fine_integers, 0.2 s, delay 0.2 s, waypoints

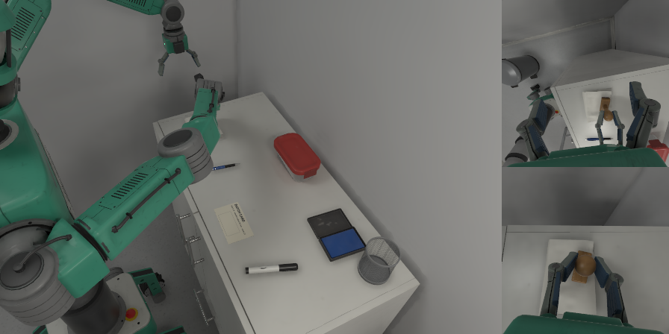R 616 235 887, 23 57 -79, 93 -38 0, 27. L 596 380 978, 0 0 -100, 99 -15 0, 116. Base. Camera 161 -704 1709, 38 56 -73, 83 -56 1
61644,23482,88659,-22161,-14861,-7604,2682,59565,38006,97839,23788,20490,-56,11558,0,0,0

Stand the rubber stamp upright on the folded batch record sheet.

61650,23392,90520,-22251,-14803,-7593,1751,59547,38010,97854,23785,20542,-105,11560,26,17,-1
